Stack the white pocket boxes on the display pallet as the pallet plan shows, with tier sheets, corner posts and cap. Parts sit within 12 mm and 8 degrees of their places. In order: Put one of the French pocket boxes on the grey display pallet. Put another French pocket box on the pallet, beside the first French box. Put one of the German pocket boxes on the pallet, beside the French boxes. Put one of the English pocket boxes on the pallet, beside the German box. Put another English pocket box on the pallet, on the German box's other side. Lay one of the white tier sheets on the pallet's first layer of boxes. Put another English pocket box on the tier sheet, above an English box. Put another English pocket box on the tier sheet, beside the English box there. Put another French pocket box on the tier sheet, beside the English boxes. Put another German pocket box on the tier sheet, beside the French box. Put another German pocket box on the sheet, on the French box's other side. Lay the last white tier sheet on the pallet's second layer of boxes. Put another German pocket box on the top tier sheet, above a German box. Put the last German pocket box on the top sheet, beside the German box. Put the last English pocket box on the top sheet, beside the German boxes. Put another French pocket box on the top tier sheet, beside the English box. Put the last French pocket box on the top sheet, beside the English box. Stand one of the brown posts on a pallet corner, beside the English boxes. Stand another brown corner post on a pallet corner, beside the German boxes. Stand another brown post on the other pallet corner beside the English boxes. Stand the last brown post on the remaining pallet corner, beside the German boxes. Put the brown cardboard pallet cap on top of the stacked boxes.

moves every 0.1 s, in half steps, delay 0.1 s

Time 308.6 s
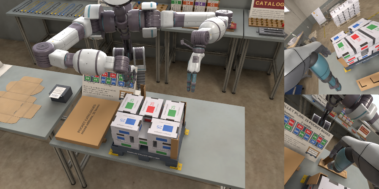C542 R467751559503600500533499595020t521538653i529578654m506578654e355690552 L559736539500600500523500597119t522514652i530370653m506370655e629701658

R563560579502496502500e568526475
R555560568500496502500
R539556549
R524544532
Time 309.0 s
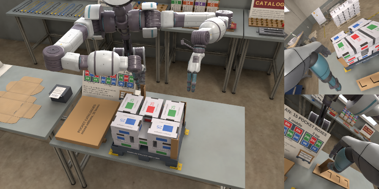C542 R482763577499600500530500596020t521538653i529578654m506578654e369693547 L559736539500600500523500597119t522514652i530370653m506370655e629701658

R511526515
R504512506
hold
hold
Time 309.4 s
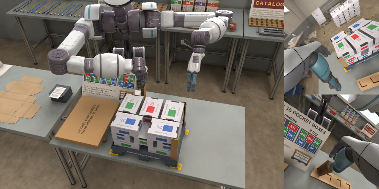C542 R485769581499600500529500596020t521538653i529578654m506578654e373697546 L559736539500600500523500597119t522514652i530370653m506370655e629701658

hold
hold
R500506498500498500500
R500514498e502502500
R500520498e502508500
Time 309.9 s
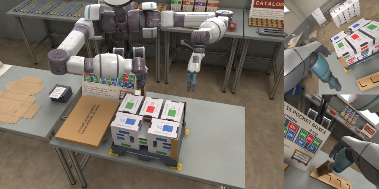C542 R485770581500600500529500596020t521538653i529578654m506578654e373698546 L559736539500600500523500597119t522514652i530370653m506370655e629701658

R500518500e502506500
R500514502
hold
hold
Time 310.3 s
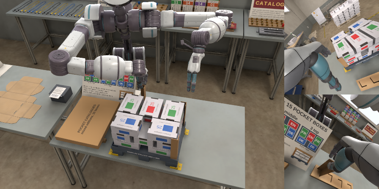C542 R485773581500600500528500596020t521538653i529578654m506578654e374699546 L559736539500600500523500597119t522514652i530370653m506370655e629701658

hold
Rt500502500i500499500m500499500
Rt500505500i500496500m500496500
hold
Rt500505500i500496500m500496500
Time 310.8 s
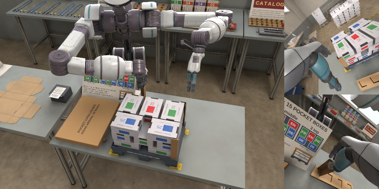C542 R485773581500600500528500596014t521541653i529576654m506576654e374699546 L559736539500600500523500597119t522514652i530370653m506370655e629701658

Rt500504500i500496500m500496500
Rt500504500i500496500m500496500
Rt500504500i500495500m500496500
Rt500504500i500495500m500496500
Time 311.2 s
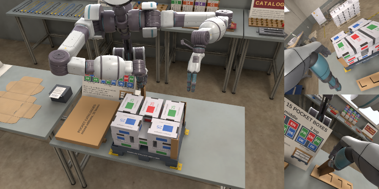C542 R485773581500600500528500596005t521546653i529572654m506571654e374699546 L559736539500600500523500597119t522514652i530370653m506370655e629701658

Rt500504500i500495500m500496500
Rt500501500i500499500m500501500
Rt502514495i500492497m500497498
Rt503526489i500484493m500493496
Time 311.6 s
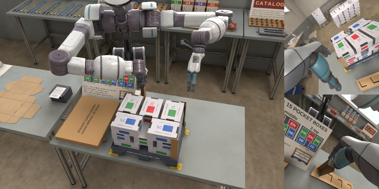C542 R485773581500600500528500596001t521548654i529568655m506569654e374699546 L559736539500600500523500597119t522514652i530370653m506370655e629701658

Rt504532485i499479490m501489495
Rm501489495
Rt505531486i501479490m501489495
hold
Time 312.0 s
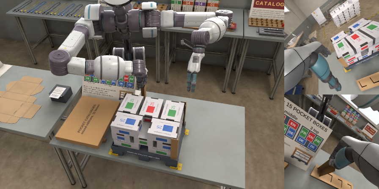C542 R485773581500600500528500596000t519550653i525567654m506568654e374699546 L559736539500600500523500597119t522514652i530370653m506370655e629701658

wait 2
R500476498
R500450498e498472500
R496420494500504500500e486454503
R489408489500510500500e475450508
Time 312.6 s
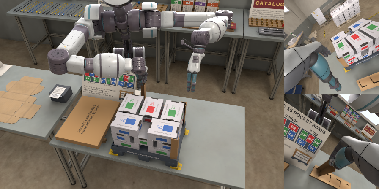C542 R485767581500600500529500596000t519550653i525567654m506568654e373697546 L559736539500600500523500597119t522514652i530370653m506370655e629701658

R476416472500522500500e447450518
R463442457500534500500e430464525
R448462442502546500500e409470536
R440470438502552500500
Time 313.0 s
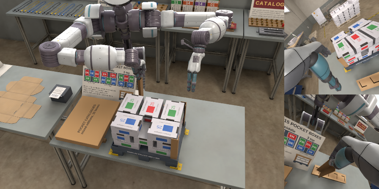C542 R480752575500600500545500589000t519550653i525567654m506567654e364687549 L559736540500600500523500597119t522514652i530370653m506370655e629701658

R431474449500554500500
R426482469500556500500e385478564
R416490492498556500500e378478578
R409494510498556500500e375476592
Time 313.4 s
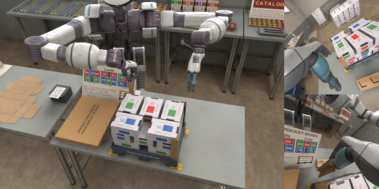C542 R465747566499600501576500565000t519550653i525567654m506567654e342683560 L559736539500600500523500597119t522514652i530370653m506370655e629701658

R407500518500554500500e381488598
R413496508500554500500i504478490e389488601
R429500483500554500500e414490588
R445498454500556500500e441486570
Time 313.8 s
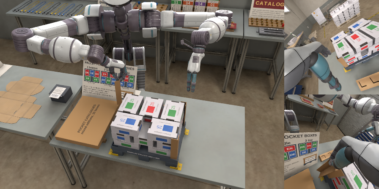C542 R447747568500600500595500530000t519550653i525567654m506567654e318679579 L559736540500600500523500597119t522514652i530370653m506370655e629701658

R461500429500556500500e463490548
R470500414500554500500e478488531
R472500408498554500500
R472500408498556502500
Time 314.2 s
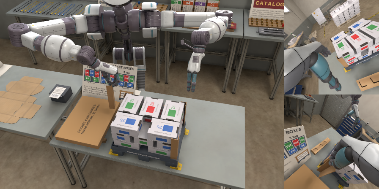C542 R439747553500600501600500492000t519550653i525567654m506567654e309677590 L559736539500600500523500597119t522514652i530370653m506370655e629701658

R472498408498556502500
R472500408498554502500e500484502
R472500408498554500500e506478498
R472498408496556502500
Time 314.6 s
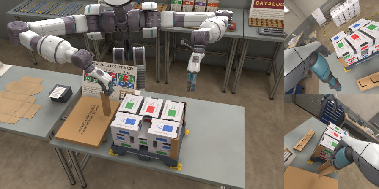C542 R433747535500600501589501454000t519550653i525567654m506567654e308675592 L559735539500600500523500597119t522514652i530370653m506370655e629701658

R472500408498556502500
R472498408498556502500
R472502406498556502500e524490474
R474502406498556502500e530486468
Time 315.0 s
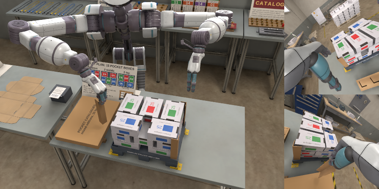C542 R427747516500600502564501423000t519550653i525567654m506567654e311672590 L559736539500600500523500597119t522514652i530370653m506370655e629701658

R480502406500554500500
R486504407504554498500i504477489m500490495
R494510407510552495500e550496449
R500512408515550491500
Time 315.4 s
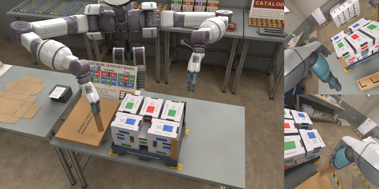C542 R423748500502600503534503406000t520550653i526567654m506567654e317671582 L559736540500600500523500597119t522514652i530370653m506370655e629701658

R502516410517548489500t505531486i501479491m501491496
R502516412515548487500
R502514416513548485500e549514455
R502512420511546485500e545508463
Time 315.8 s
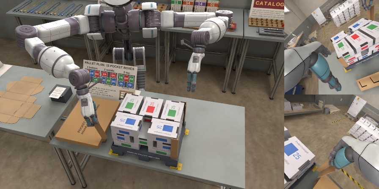C542 R423751479515598514497514401000t521550653i529567654m506568654e327672572 L559736539500600500523500597119t522514652i530370653m506370655e629701658

R502510436507536486500m500490495
R503510456505526490500
R504506476
R503502492500506498500
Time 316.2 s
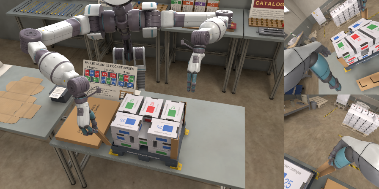C542 R424752468527595514475521405000t521550653i529567654m505568654e335675566 L559736539500600500523500597119t522514652i530370653m506370655e629701658

R500500500498502500500
hold
hold
hold
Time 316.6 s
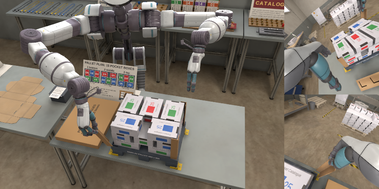C542 R424753467528595513474521406000t521550653i529567654m505568654e335675566 L559736539500600500523500597119t522514652i530370653m506370655e629701658

hold
R513504509500502500500
R527510518500504500500
R535512522500506502500
R531512520500506502500e513494491
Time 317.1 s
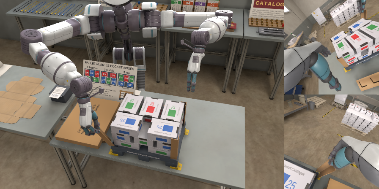C542 R427754469528595513472521406000t521550653i529567654m505568654e336675565 L559736539500600500523500597119t522514652i530370653m506370655e629701658

R521510511e511494493
R510510507e506498496
R502508502
R500508500
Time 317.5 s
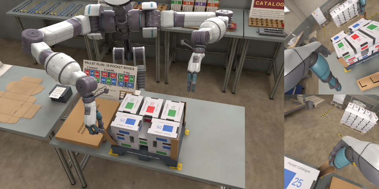C542 R431756472527595512470520407000t521550653i529567654m505568654e338675564 L559736539500600500523500597119t522514652i530370653m506370655e629701658

R500506500
hold
R500500500
hold
hold
